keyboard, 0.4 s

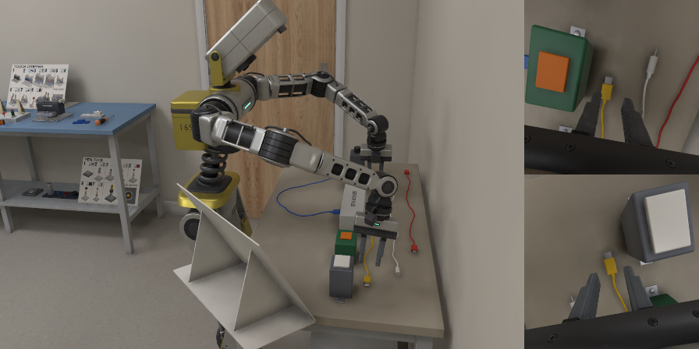R 259 737 1192, -16 97 -18, -97 -12 22, 34. L 395 740 1790, 4 98 17, 98 0 -20, 29. Base. Camera 806, -1 37 93, 100 4 0

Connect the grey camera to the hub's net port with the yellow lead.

R> a2 f38 k3 q1 l1 L> a2 f38 w1 q1
